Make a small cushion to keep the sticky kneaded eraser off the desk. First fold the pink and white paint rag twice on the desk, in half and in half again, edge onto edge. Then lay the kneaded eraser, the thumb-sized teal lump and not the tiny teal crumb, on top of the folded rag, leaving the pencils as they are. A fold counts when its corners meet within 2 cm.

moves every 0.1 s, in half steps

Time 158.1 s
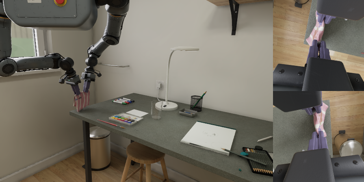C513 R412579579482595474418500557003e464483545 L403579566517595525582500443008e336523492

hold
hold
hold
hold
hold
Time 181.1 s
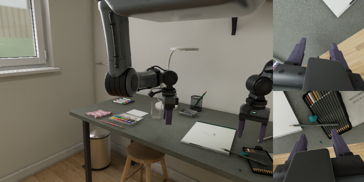C513 R614586426500600500578500438061e628508355 L540588473500600500500500400060e489527411

hold
hold
R501536522500512500484e499492521
R503572541500524500481e487494540
R504576537502518501500
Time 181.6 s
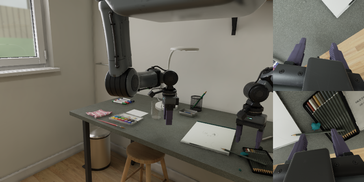C513 R615594430500600499572500431061e626507359 L540588472500600500500500400060e489527410

R500562519502508501500
R501536503
hold
hold
hold
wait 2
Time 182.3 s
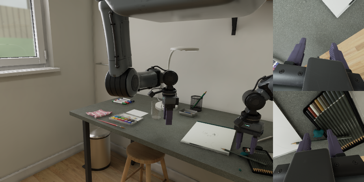C513 R615602432500600500570500429042e624508362 L540588472500600500500500400060e489528410

hold
hold
hold
R498500499
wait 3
R500510500
R502520501501500498500
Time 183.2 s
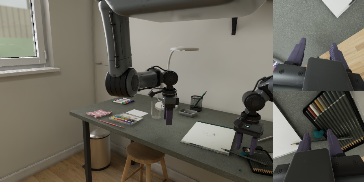C513 R615603432500600500570500429042e623508362 L540588472500600500500500400060e489528410

R499520502
R499516502
hold
hold
hold
R501500498500500500497
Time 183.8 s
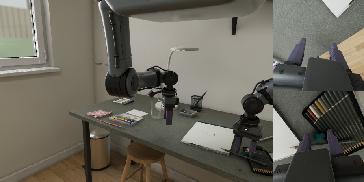C513 R615607433500600500570500429042e622508363 L540588472500600500500500400060e489528410

R500500500500500500496
R500500500
hold
R500500500500500500497
hold
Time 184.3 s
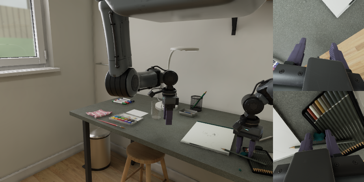C513 R615607432500600500570500429035e622509362 L540588472500600500500500400060e489528410

R500500500500500500497
hold
R500500500500500500497
hold
R500500500500500500497
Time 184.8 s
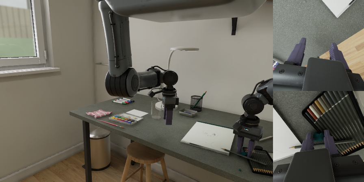C513 R615607433500600500570500429029e622509362 L540588472500600500500500400060e489528410

hold
R500500500500500500497
hold
R500500500500500500497
hold
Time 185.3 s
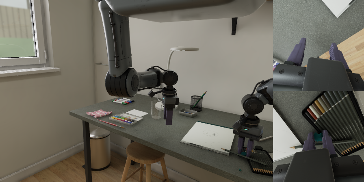C513 R615607433500600500570500429022e622509362 L540588472500600500500500400060e489528410

hold
hold
R502480501
R501460503
R500450500500500500497
R491444495498500499496
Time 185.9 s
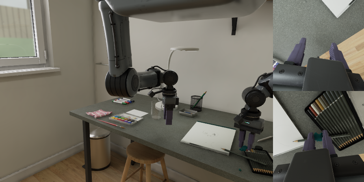C513 R615598432501600500570500429022e624508361 L540588473500600500500500400060e489528410

R482436485498502499508
R477432482e516492490
R484456486e516488497
R495486496499500502497
hold
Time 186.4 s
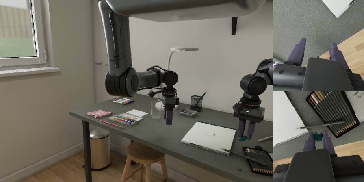C513 R611587430500600500570500428021e627507359 L540588473500600500500500400060e489527411

hold
hold
R500498500498500499508
R500498500500500500497
R500500500
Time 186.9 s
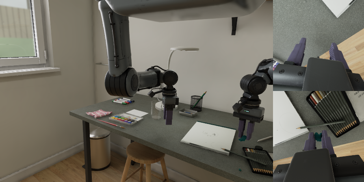C513 R611587430500600500570500428020e627507359 L540588473500600500500500400060e489527411

hold
R500500500500500500496
R500500500500500500508
hold
R500500500 B500503500
B499508500
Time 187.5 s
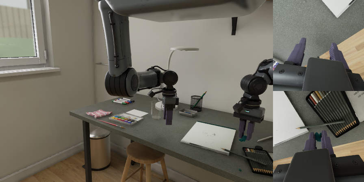C513 R611587429500600500570500428017e627507359 L540588472500600500500500400060e489527411

R497500503500500500508 B498514500
B498520500
B498525500
R499500502 B497530500
B497535500
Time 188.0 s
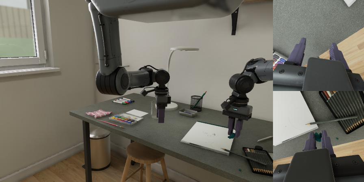C513 R603587435500600500570500428017e617507366 L532588478500600500500500400060e479527417

B496539500
B495544500
B495549500
B495553500
B495556500
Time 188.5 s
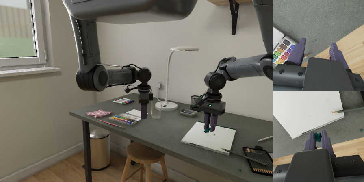C513 R582587448500600500570500428017e596507379 L511588491500600500500500400060e458527431

B494559500
B494563500
B494566501
B493568501
B493569500
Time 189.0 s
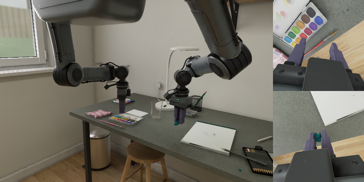C513 R550587469500600500570500428017e566507399 L479588512500600500500500400060e428527450

B493570500
B493572500
B493573500
B493573500
B493572500
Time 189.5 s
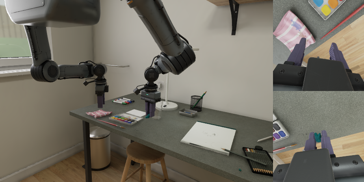C513 R516587491500600500570500428017e532507420 L445588534500600500500500400060e394527472

B493572500
B493570500
B493569500
B493567500
B494564500
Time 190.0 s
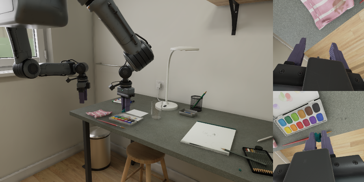C513 R484587512500600500570500428017e500507441 L412588555500600500500500400060e362527492

B494561500
B494559501
B494555501
B495551500
B496546500
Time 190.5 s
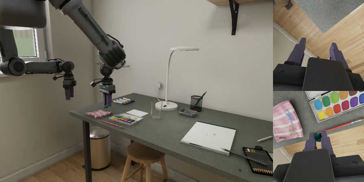C513 R457587529500600500570500428016e473507458 L385588572500600500500500400060e335527510

B496542500
B496538500
B497533500
B497527500
B498522500
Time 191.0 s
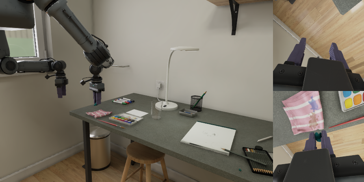C513 R440587540500600500570500428016e456507469 L369588583500600500500500400060e318527520

B499517500
B499511500
B499505500
hold
hold
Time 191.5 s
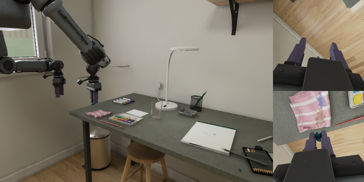C513 R436587542500600500570500428016e452507472 L364588585500600500500500400060e314527523

hold
hold
hold
hold
R514524515
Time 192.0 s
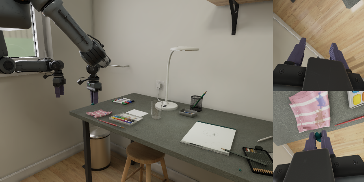C513 R436587543500600500570500428016e452507472 L365588585500600500500500400060e314527523

R525550532
R530558537
R527556534
R518544521
R509530509
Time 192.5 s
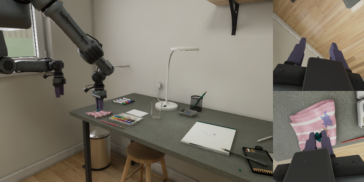C513 R442601551500600500570500428016e448505480 L364588585500600500500500400060e314527523

R504524501
R501522498
R500512500
R500504500
hold
hold
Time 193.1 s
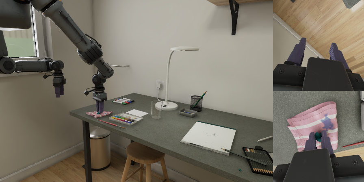C513 R442605550500600500570500428016e447506481 L365588585500600500500500400060e314527523

hold
hold
R500500500500500500529
hold
hold
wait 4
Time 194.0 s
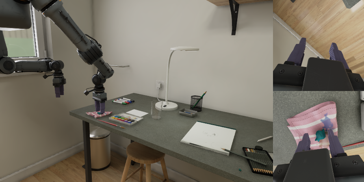C513 R442605550500600500570500428045e447506481 L365588585500600500500500400060e314527523

hold
R499488502500500500527
R499466502
R499446497500500500535
R492438491
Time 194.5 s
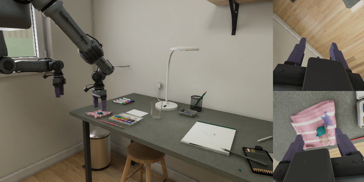C513 R442598550500600500570500428086e449505479 L364588585500600500500500400060e314527523

R480438483
R470436477e516498484
R472448478e516492490
R487476487
hold
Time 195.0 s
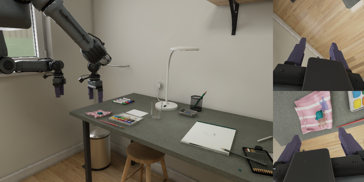C513 R437584546500600501570500428094e452505475 L365588585500600500500500400060e314527523

R498500499
hold
hold
hold
hold
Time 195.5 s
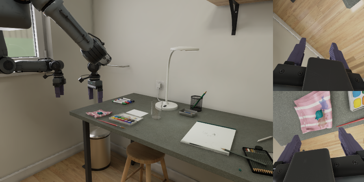C513 R437584546500600500570500428094e452505475 L365588585500600500500500400060e314527523

hold
hold
hold
hold
hold
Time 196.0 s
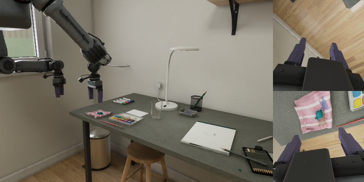C513 R437584546500600500570500428094e452505475 L365588585500600500500500400060e314527523

done
